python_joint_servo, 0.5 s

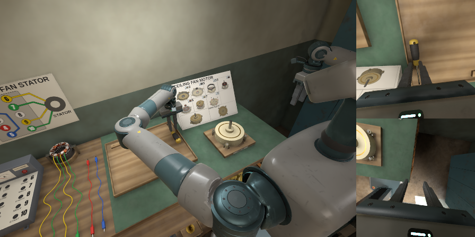R joints 99 85 -78 126 -77 106 -137, 398 -469 223, 0 0 -100, 0 -100 0, 52. L joints 87 24 -91 77 -92 87 -127, 705 135 64, 0 0 -100, 0 100 0, 22. Torso joints 650. Base. Camera -31 391 775, 72 -29 -63, -43 -90 -8
right.servo_j([1.731, 1.484, -1.362, 2.200, -1.339, 1.856, -2.392])
right.gripper.move(0.052)
left.servo_j([1.524, 0.422, -1.594, 1.347, -1.605, 1.521, -2.213])
left.gripper.move(0.022)
torso.move(0.650)
base.move(0.000, 0.000, 0.000)

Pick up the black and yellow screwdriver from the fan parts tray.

left.servo_j([1.523, 0.425, -1.593, 1.338, -1.608, 1.513, -2.247])
